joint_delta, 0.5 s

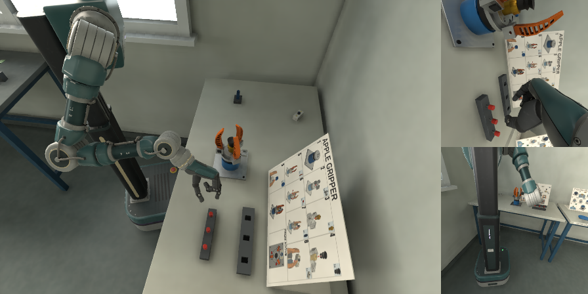R joints -35 19 29 127 2 -57 -19, 302 -469 920, -2 -66 -75, 100 1 -4, 21, tips 15 21 125, 15 72 125, 7 43 74, -10 40 66, -21 39 59. Torso joints 813. Base. Camera 269 -827 1653, 12 60 -79, 98 -20 -1

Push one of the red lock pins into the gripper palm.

R530434474428361578550501t500500500i500501500m500500500r500500500l501500499 B500500500
